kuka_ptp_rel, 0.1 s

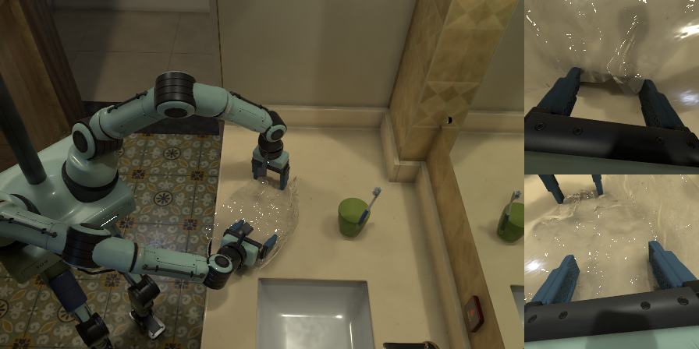R joints -26 84 17 43 31 52 77, 362 359 802, -29 85 -45, 95 32 0, 93. L joints 3 32 -59 97 31 46 37, 248 523 797, 0 1 -100, -95 -33 0, 79. Torso joints 280. Camera 918 -158 1961, -46 45 -77, 69 73 1

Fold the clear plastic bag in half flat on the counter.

L: PTP_REL {A1 0.14, A2 0.04, A3 0.00, A4 0.03, A5 0.12, A6 0.27, A7 0.23}
L: GRIP(81.9)
